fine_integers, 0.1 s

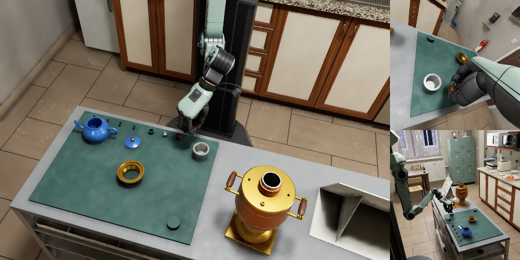R 485 62 107, 1 0 -100, 85 -53 0, 14, tips 20 37 149, 31 70 150, 8 70 150, -13 51 67. Base. Camera 1274 298 1093, -61 -18 -77, -33 94 4
48489,6181,10661,27507,15164,103,1367,1971,3716,14859,3055,6962,15035,789,7025,15011,-1339,5076,6731,0,0,0

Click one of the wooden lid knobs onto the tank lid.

50446,7431,13254,27374,15404,102,43,2081,4639,14650,2967,6510,14899,835,6547,14821,-1337,5080,6722,2,-1,-2
